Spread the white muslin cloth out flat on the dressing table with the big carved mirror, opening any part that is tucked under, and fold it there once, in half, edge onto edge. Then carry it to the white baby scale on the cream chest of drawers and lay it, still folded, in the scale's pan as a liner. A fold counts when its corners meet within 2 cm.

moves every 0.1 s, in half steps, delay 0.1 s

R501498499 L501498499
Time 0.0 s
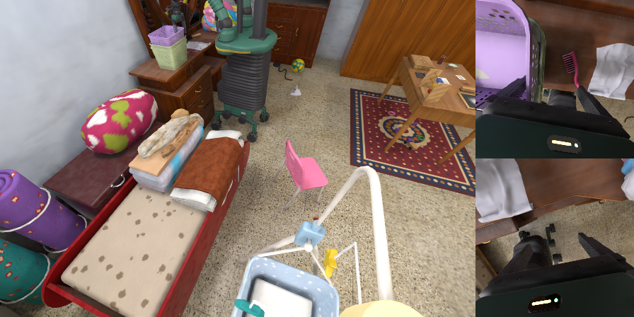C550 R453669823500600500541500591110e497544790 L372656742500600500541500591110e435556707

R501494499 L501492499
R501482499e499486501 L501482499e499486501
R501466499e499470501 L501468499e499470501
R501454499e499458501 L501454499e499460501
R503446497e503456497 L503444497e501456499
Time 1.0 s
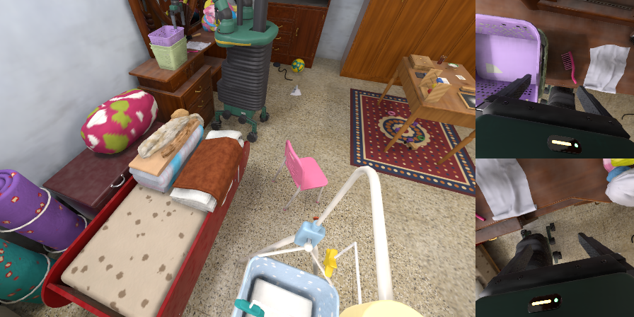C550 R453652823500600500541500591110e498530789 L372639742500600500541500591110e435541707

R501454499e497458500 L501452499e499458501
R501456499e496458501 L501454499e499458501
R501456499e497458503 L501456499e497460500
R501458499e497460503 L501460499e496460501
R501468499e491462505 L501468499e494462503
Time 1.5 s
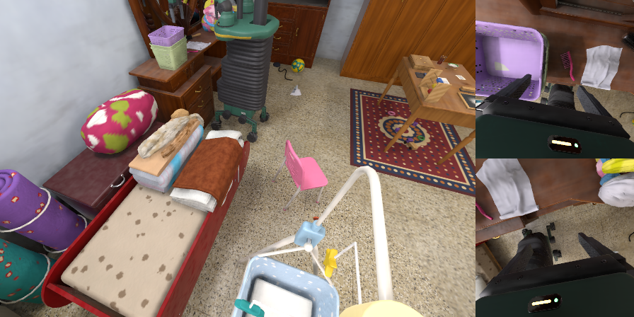C550 R453641823500600500541500591110e498519789 L372628742500600500541500591110e435530707

R503482497e490476507 L501482499e494476503
hold
R501496499
hold
hold
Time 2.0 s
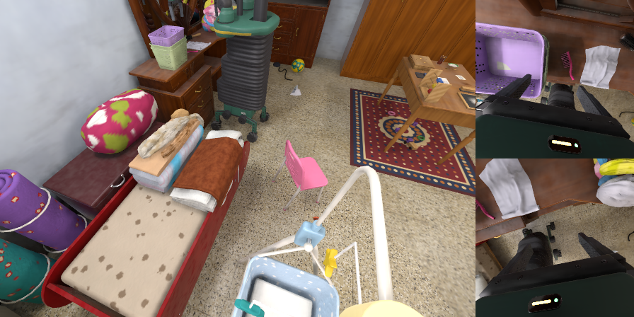C550 R453638823500600500541500591110e497513790 L372625742500600500541500591110e434524707

hold
B501498501
B504491505
B509478512
B514465518
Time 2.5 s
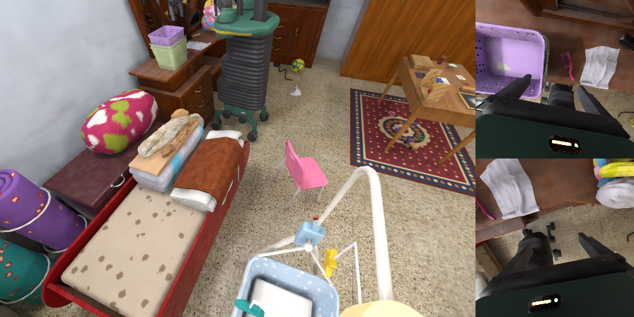C550 R452637824500600501540499592110e496513792 L372625742500600501540499592110e435524708

B519455523
B522449527
B523447529
B523448529
B521453526
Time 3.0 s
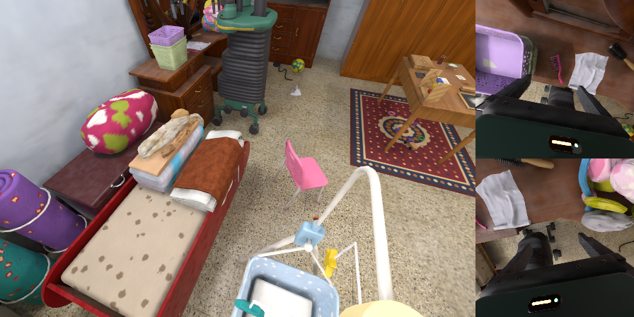C550 R443638849500600499531500595110e490513817 L371625760500600499531500595110e436525729

B517462521
B512473515
B506486508
hold
hold
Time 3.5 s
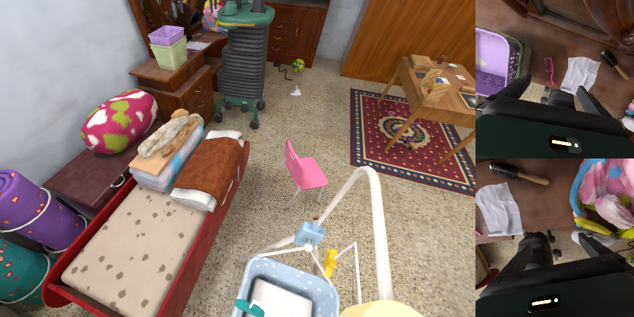C550 R435638862500600499525501597110e484513835 L369625769500600499525501597110e436524743

R502494490
hold
hold
hold
hold
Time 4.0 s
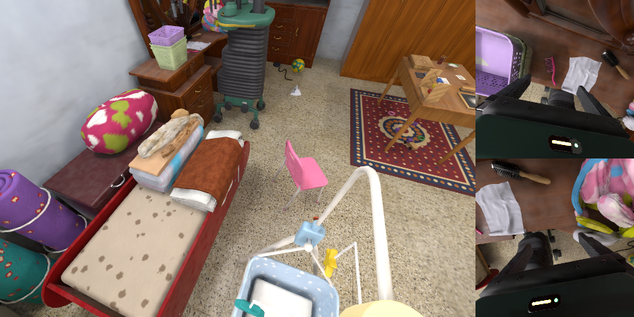C550 R435638860500600500525500597110e484513835 L369625767500600500525500597110e436524743

hold
hold
hold
R495502494500494500495 L501504501500504500495
R486510491500488500481 L501512507500512500481
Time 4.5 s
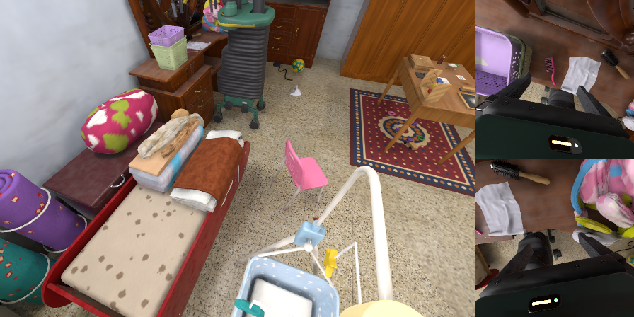C550 R435638860500600500525500597110e484513835 L369625767500600500525500597110e436524743

R472518485500478500500 L501524513500520500500
R458526479500468500485 L499536517500528500466
R453532476500464500500 L499542520500532500500
R450534473501462501484 L499544520500534500460
R450532473500460503500 L501544521501536501463
